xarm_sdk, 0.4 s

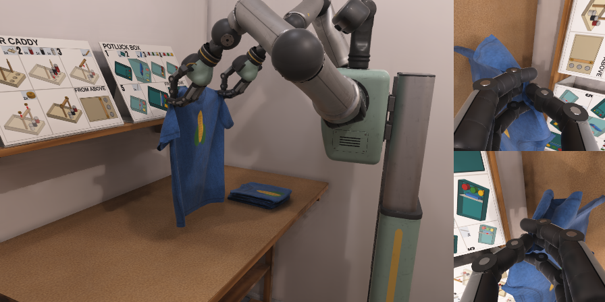R 476 35 1245, 66 -9 -74, -74 10 -67, 0, tips 0 -4 144, 23 -1 144, 0 11 150, -23 -5 144. L 515 330 1244, 66 -9 -74, 74 -10 67, 0, tips 0 4 143, 23 0 144, 0 -12 148, -23 0 144. Base. Camera -13 1366 1363, 33 -92 -22, -94 -34 4
right.set_servo_cartesian([475.8, 35.3, 1245.5, -137.9, 0.0, -98.0])
right.set_gripper_position(0)
right.move_thumb(0.0, -4.0, 144.1)
right.move_index(23.0, -1.5, 143.6)
right.move_middle(0.0, 11.1, 149.5)
right.move_ring(-23.0, -4.7, 143.6)
left.set_servo_cartesian([515.1, 329.6, 1243.7, 138.1, 0.3, 82.4])
left.set_gripper_position(0)
left.move_thumb(0.0, 4.1, 143.2)
left.move_index(23.0, 0.2, 143.5)
left.move_middle(0.0, -12.2, 148.5)
left.move_ring(-23.0, -0.3, 144.4)
base.move(0.0, 0.0, 0.0)

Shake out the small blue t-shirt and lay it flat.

right.set_servo_cartesian([475.5, 35.6, 1245.7, -137.9, 0.0, -98.1])
right.move_thumb(0.0, 7.2, 138.1)
right.move_index(23.0, -1.7, 143.5)
right.move_middle(0.0, -4.5, 143.2)
right.move_ring(-23.0, -5.0, 143.0)
left.set_servo_cartesian([514.7, 329.7, 1243.6, 138.0, 0.3, 82.4])
left.move_thumb(0.0, -4.4, 139.1)
left.move_index(23.0, 0.1, 143.5)
left.move_middle(0.0, 0.6, 143.7)
left.move_ring(-23.0, 0.3, 143.9)
